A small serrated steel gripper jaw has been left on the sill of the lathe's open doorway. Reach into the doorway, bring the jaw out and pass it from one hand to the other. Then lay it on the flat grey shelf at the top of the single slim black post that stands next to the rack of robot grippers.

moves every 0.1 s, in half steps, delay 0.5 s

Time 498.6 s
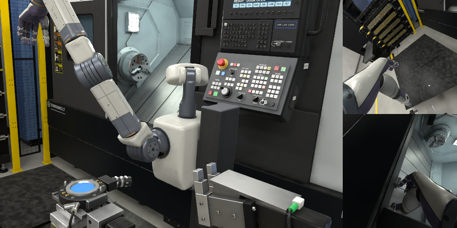C514 R518664765577553535459500591035t515512624i515581625m506544575r490540566l478539560e535657661 L383509530500600500574500432096t515512623i521394624m504394625r487393622l472396602e439528496

R487500537500492500500
R487498537502490502500
R489500537502490502500
R496504534500492500500
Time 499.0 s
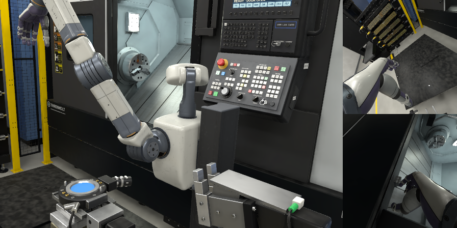C514 R516664768576553537457500590035t515512624i515581625m506544575r490540566l478539560e534655663 L383508530500600500574500432096t515512623i521394624m504394625r487393622l472396602e439528496

R502508531
R504508519
hold
hold
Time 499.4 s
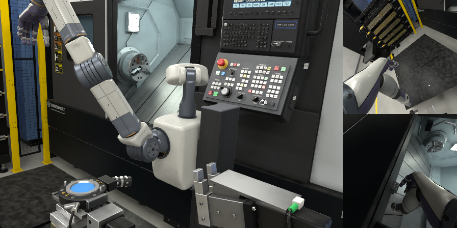C514 R514664776574553542451499587035t515512624i515581625m506544575r490540566l478539560e532650666 L383508530500600500574500432096t515512623i521394624m504394625r487393622l472396602e439528496

hold
hold
hold
hold
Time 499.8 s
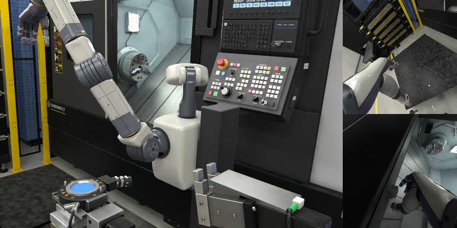C514 R514665780573553543450500586035t515512624i515581625m506544575r490540566l478539560e532647669 L383508530500600500574500432096t515512623i521394624m504394625r487393622l472396602e439528496

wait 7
R500500502
R499502508
R499502512
R499502512500502500500
R501504510t500501500
R501504512500502500500
R501504512500502500500
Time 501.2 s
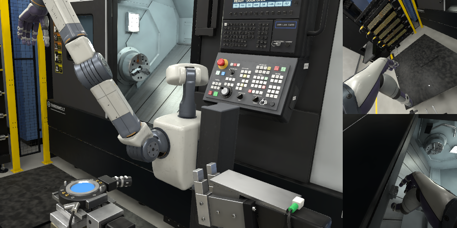C514 R514665781573553543450500586035t515512624i515581625m506544575r490540566l478539560e531646669 L383508530500600500574500432096t515512623i521394624m504394625r487393622l472396602e439528496

R501504510
R503504508t500505500i500495500m500500499r500500499l501500499
R507504507t499500500i500499500r500500499
R509506505t499500500r500500499
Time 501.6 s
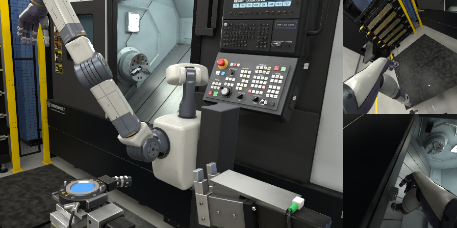C514 R514666783574553542451500587035t515512624i515581625m506544575r490540566l478539560e530643671 L383508530500600500574500432096t515512623i521394624m504394625r487393622l472396602e439528496

R509506505t499500500i500500501r500500501
R507508505t500501500i500499500m500500501r500500501
R507506505i500499500
R507506505
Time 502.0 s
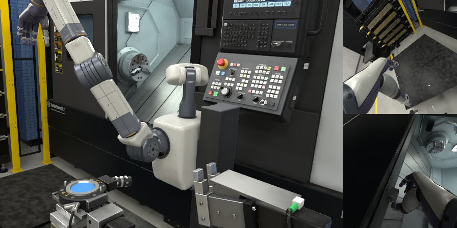C514 R515666785574553541451500587031t515515624i515578625m506544574r490540566l479539559e529641672 L383508530500600500574500432096t515512623i521394624m504394625r487393622l472396602e439528496

R509506505
hold
hold
R500500500
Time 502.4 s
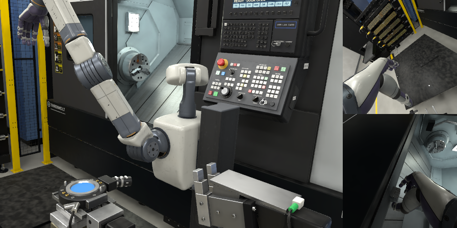C514 R516668786574553541451500587031t515515624i515578625m506544574r490540566l479539559e530640672 L383508530500600500574500432096t515512623i521394624m504394625r487393622l472396602e439528496

hold
hold
Rt501505500i500495500
hold
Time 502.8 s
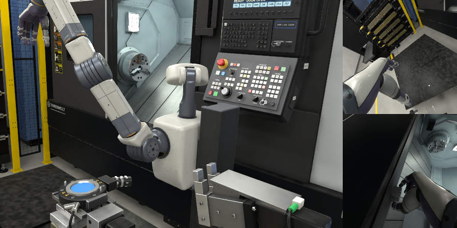C514 R518669787574553541451500587031t515515624i515579625m506544575r490540566l479539559e531640673 L383508530500600500574500432096t515512623i521394624m504394625r487393622l472396602e439528496

Rt500505500
Rt500504500i500496500
Rt500504500i500496500
Rt500504500i500496500
Rt500504500i500496500
Rt500505500i500501500
Rt500505500
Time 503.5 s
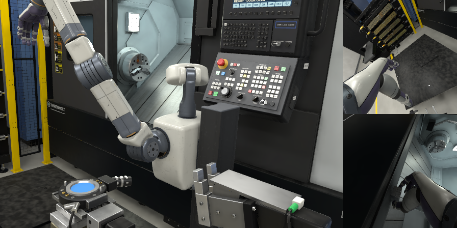C514 R518669787574553541451500587024t515520624i515574625m506544575r490540566l479539559e531640673 L383508530500600500574500432096t515512623i521394624m504394625r487393622l472396602e439528496

Rt501510498i501488498m500500499r500500499
Rt502522493i503474492m500500497r500500497l500500498
Rt503532486i505463485
Rt503532487i505465486m500500497r500500497l501500497
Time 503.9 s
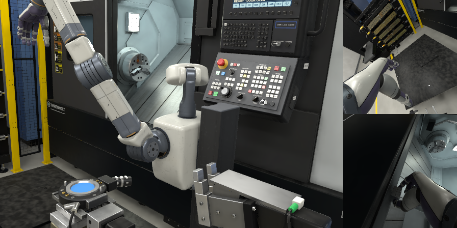C514 R518669787574553541451500587018t515524625i515571626m506544575r490540566l479539559e531640673 L383508530500600500574500432096t515512623i521394624m504394625r487393622l472396602e439528496

Rt503533486m500500497r500500497
Rt503533487m500500497r500500497l501500498
Ri504465485m500500497r500500497l500500498
hold
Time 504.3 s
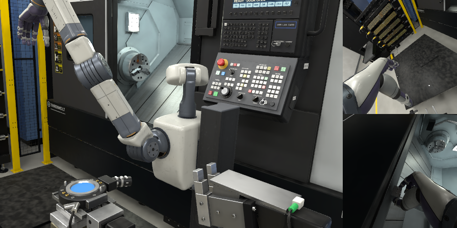C514 R518669787574553541451500587015t515527624i515570625m506544573r490540564l479539558e531640673 L383508530500600500574500432096t515512623i521394624m504394625r487393622l472396602e439528496

Rm500500497r500500497l500500498
hold
Rm500500497r500501498l500501498
hold
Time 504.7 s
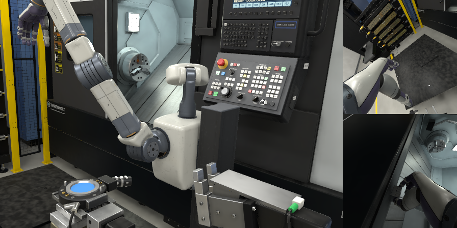C514 R518668787574553541451500587014t516527624i517570625m506544569r490540561l479539555e531640673 L383508530500600500574500432096t515512623i521394624m504394625r487393622l472396602e439528496

Rm500501498r499501499
R502498500
Rm500501498r499501499l500501499
hold
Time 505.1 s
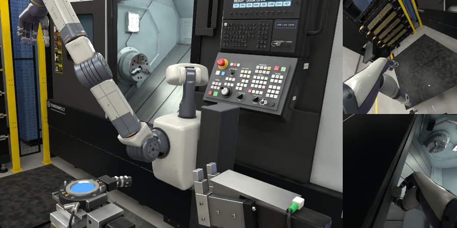C514 R518669787574553541451500587014t515527624i515569625m506544565r491540558l479540553e531640673 L383508530500600500574500432096t515512623i521394624m504394625r487393622l472396602e439528496

hold
R500492500r500502499l500501499
R500486500
R496480498
R493478491
R486478484
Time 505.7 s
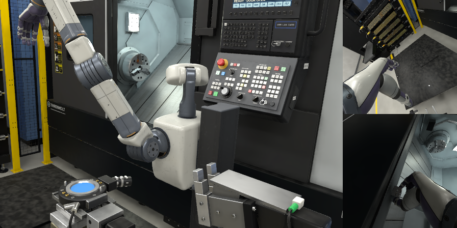C514 R518669787574553541451500587015t515527624i514569625m506545562r490541557l478541551e531640673 L383508530500600500574500432096t515512623i521394624m504394625r487393622l472396602e439528496

R482478480
R479482475
R477484475
R484492484
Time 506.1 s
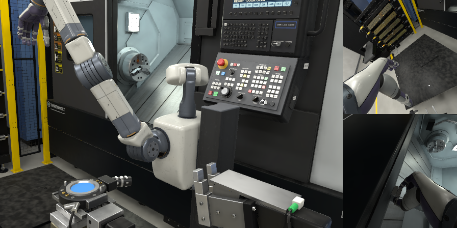C514 R517666786574553541451500587015t516527624i514569625m506545562r490543556l478542550e531641672 L383508530500600500574500432096t515512623i521394624m504394625r487393622l472396602e439528496

R495496493t501533486
hold
hold
hold
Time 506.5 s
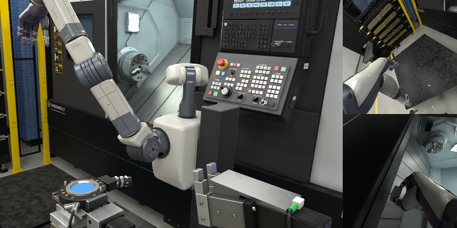C514 R513662781574553541451500587015t516527624i514569625m506545562r490543556l478542550e530644670 L383508530500600500574500432096t515512623i521394624m504394625r487393622l472396602e439528496

hold
hold
Li499500500m500507500r500502500
Li497500500m500533494r500520501l501508504
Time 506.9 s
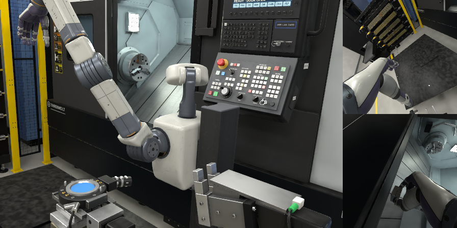C514 R513662781574553541451500587015t516527624i514569625m506545562r490543556l478542550e530644670 L383508530500600500574500432096t515512623i521394624m504394625r487393622l472396602e439528496

Li495500500m501555473r501551487l503537506
Li495500500m502551457r502562458l507561486
Lm502528461r502542447l506553460
Rt500533487 Lr502515462l505527456
Lm500503492l501504474
Lm500500494l500500491
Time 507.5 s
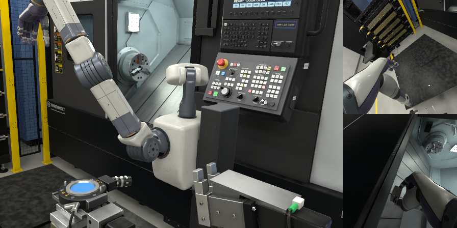C514 R512662781574553541451500587015t516527624i514569625m506545562r490543556l478542550e530644670 L383508530500600500574500432092t515512623i519394624m504416623r487406623l472401605e439528496

Lr500500498
Lr500500498l500500498
Lr500500498l500500498
Lr500500498
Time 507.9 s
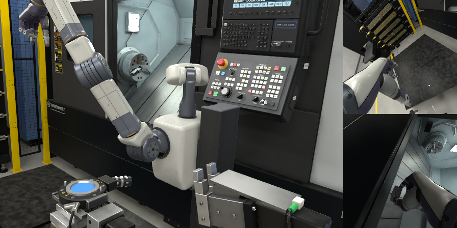C514 R513662781574553541451500587015t515527624i514569625m506545562r490543556l478542550e530644670 L383508530500600500574500432071t515512623i515395624m506456579r490460570l479462567e439528496

R498496498 Ll500500498
R495494495500498500500 L502504502
R491492489500494500500 L503506504500502498500t500499500
R488490482500490500500 L505510509502502496500
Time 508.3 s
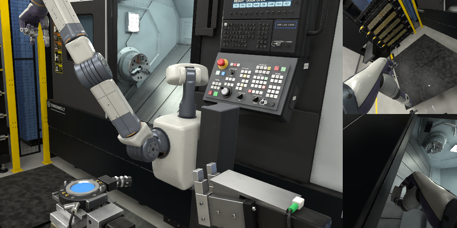C514 R513662781574553541451500587015t514527624i514569625m506545562r490543556l478542550e530644670 L383508530500600500574500432072t515512623i515395624m506456574r490460567l479462561e439528496

R483488478500486502500 L507514511502502496500i500501500
R479484473500482502500 L510518515502504496500
R474480467500478502500 L512520520505504495500t500499501i500501501
R471478460498474502500 L513526524505504493500
R465478455498472502500 L515528524505504493500t500498501i500502501
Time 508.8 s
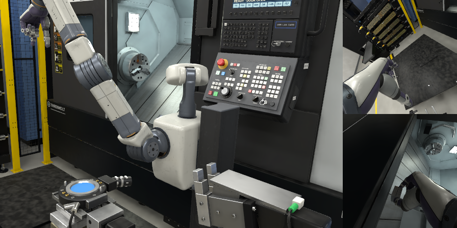C514 R511661779572553544448500585015t514527624i514569625m506545562r490543556l478542550e530647668 L383510531502600500573499432071t515511623i515395624m506456574r490460566l479461560e439529495

R465476453498470502500 L515528526505506493500
R464474451498470502500 L515528528505506493500t500498501
R466474449496470501500 L515530528505506493500
R464474449496470501500 L517530528505506493500t500497501i500503501
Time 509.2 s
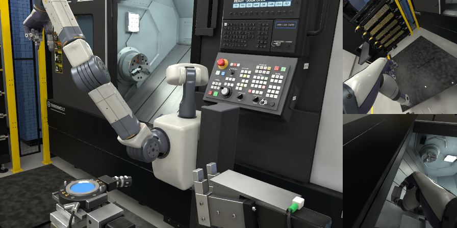C514 R505657773564555554435500576015t514527624i514569625m506545562r490543556l478542550e534654664 L386514535505600503571498430070t515511623i515396624m506456574r490460566l479461560e438531490

R466474447496468501500 L515530526505506493500t500499500i500501500
R466474447498470502500 L515530526505506493500t500499500i500502500
R466476445496470501500 L517530526505506493500t500496501i500505501m500500499r500499499l500499499
R464476445496470501500t504533486 L517530528505504493500t500499500i500498499m500501500r500499500
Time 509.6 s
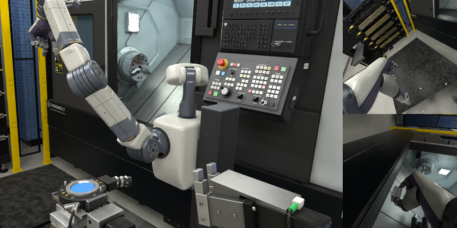C514 R498653763550557565421500561015t514527624i514569625m506545562r490543556l478542550e538659660 L389520541510599505568497427067t515509624i515397625m506456574r490460566l479461560e436535485

R468476446496470501500 L515528528505504493500t500495501i500499500
R468476446496470501500 L515528528505506493500t500500499i500495498m500500501r500500501l501500501
R469474444496470501500 L517528528505506493500t500494501i500501500m500500499r500500499l501500500
R469476442496470500500e502502498 L517530528505506493500t500501499i500498498m500499500r500501500
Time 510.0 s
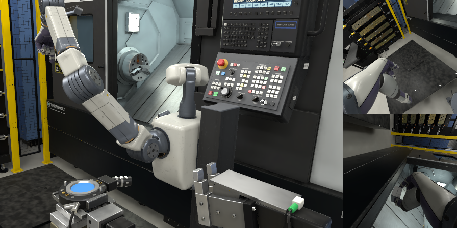C514 R490648753534559573409500542015t514527624i514569625m506545562r490543556l478542550e541662658 L392526547516598508565496424061t515506625i515405627m506456574r490460566l478461560e434538481

R469476440496468500500e500502498 L515530528505506493500t500496501i500499500
R471476440496468500500 L515530526505506493500t500490501i500505501m500500497r500500497l500500498
R473476440496470500500 L515528526505504493500t500501499i500495498m500500501r499500500l500500501
R473476440496470500500 L517530526505504493500i500495498m500500501
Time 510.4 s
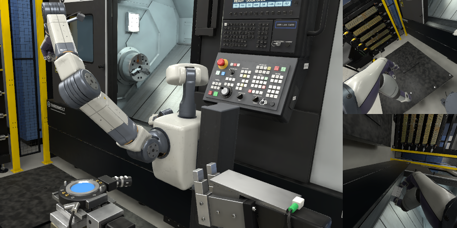C514 R483644743520561577403500524015t514527624i514569625m506545562r490543556l478542550e543663658 L395531553521597510562495422057t515503625i515405627m506457574r490459566l479461560e433540480

R471474440496470501500 L517530528505506493500r500500502
R471474440496470501500 L515530528505506493500t500501500i500495498
R471476438496470500500 L515530528505506493500
R474476436496470498500e485494504 L515530526505504493500t500497500i500494498
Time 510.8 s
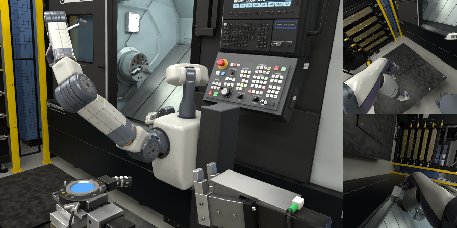C514 R476639729500562578400501499015t514527624i514569625m506545562r490543556l478542550e544663658 L399538559527596512558494419048t516496626i515410628m506456572r490460564l479461558e430544478

R476474437496470498500e481492504 L515530528505504493500t500488501i500502501m500500498r500500499l500500498
R476472435496470500500e481492504 L515530528505506491500t500499500i500496498m500501500r499500500l500500499
R478474437496470500500e481490506 L515530528505506493500m500500501
R479478441496472500500 L513526524505504493500i499497498m500500501r500500501l500500501
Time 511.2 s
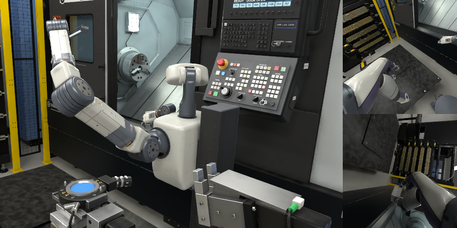C514 R469634716484564575402501478015t514527624i514569625m506545562r490543556l478542550e543662659 L403544565532594514555494417055t515501625i515407627m506456574r490460566l479461560e428547477

R489486462498482500500 L508516515t500502500i500501500
L503504504t500492500i500508501m500500499r500500499l500500499
Lt499501500i500501500m500500499r500499500l501500500
Lt500494500i500506500r500500499l501500499
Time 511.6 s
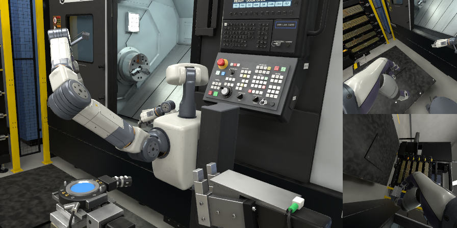C514 R464629703469566568409501458015t514527624i514569625m506545562r490543556l478542550e539660660 L406550571538591516551494414051t515497625i515405626m506457574r490460566l479461559e425549477

R500498500 Lt500503499i500498499m500500501r500500501l500500501
R494492483500492500500 L503508506502502498500t500499500i500501500r500501500
R485484460498480498500 L510520517502504496500t500503500r500500501
R481478443498472498500 L515528526505506495500
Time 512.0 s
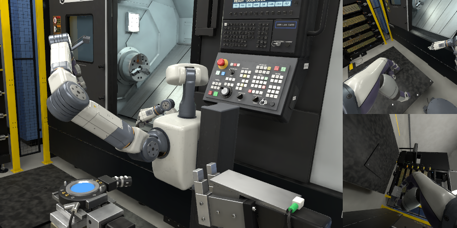C514 R462627698464567565413501451015t514527624i514569625m506545562r490543556l478542550e538660660 L407552573540590517550494414047t515495625i515409626m506456574r490460566l479461559e425550477

R482476437496470498500 L515530528505506493500t500501500i500499500
R482476435498470498500e483482510 L515530528505506493500t500497500i500502500m500500499r500500499
R482474435498468498500e492476519 L517530528505506493500t500490500i500509500m500500497r500500497l501500498
R484476436498468498500e501470526 L517530528505506493500t500497500i500503500m500500499r500500499l501500500
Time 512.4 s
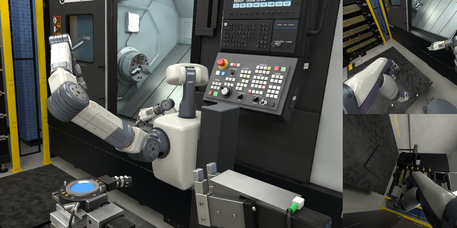C514 R461626696462567563415501447015t514527624i514569625m506545562r490543556l478542550e538659660 L408553574541590517550494413049t515496625i515409626m506456574r490460566l478461560e424550477

R486476436496470498500e503468529 L517530528505504493500t500488500i500512500m500500498r500499498l501500498
R486476434496470498500e490472519 L517530528505504493500t500503500i500497500m500500502r500500501l500500501
R486476436496470498500e490470519 L515530528505506493500i500497499
R486476436498468498500e486470518 L515530528505506493500
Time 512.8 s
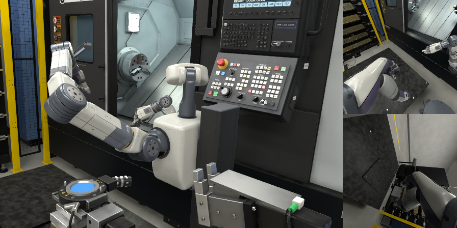C514 R456621681449569552430502428015t514527624i514569625m506545562r490543556l478542550e533655663 L411560581546587518545494411045t515494625i515412626m506456573r490460565l478461559e421552478

R488476438499468496500e482470516 L517530528505504493500t500502499i500499499r500500501
R488476436498468498500e474472511 L517530528505504493500t500498499i500503500m500500499
R490474438498470498500e475470509 L515528526505506493500t499500500i500501501m500500499
R492474438498470498500e473470507 L517530528505506493500t500499500i500501500m501500500
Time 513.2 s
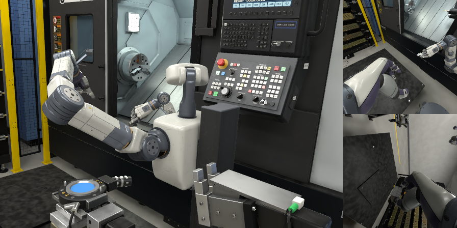C514 R453617669442571540445502417015t514527624i514569625m506545562r490543556l478542550e533650667 L415565586551584519542495409038t515490625i515417626m506456573r490460565l479461559e420553479

R491474440499470496500e471468506 L516530530505504493500t500499500m500500501
R491478440499468496500e469470504 L516530530505504493500t500496500i500504500m499500500r500500499e482514518
R493476441498468498500e469470502 L517530528505506493500t500491500i500509500m500500497r500500498l500500498e477520519
R494474439500470498500e468468500 L515530528505506493500t500498500i500503500m500500499r500499500l500501500e477520519
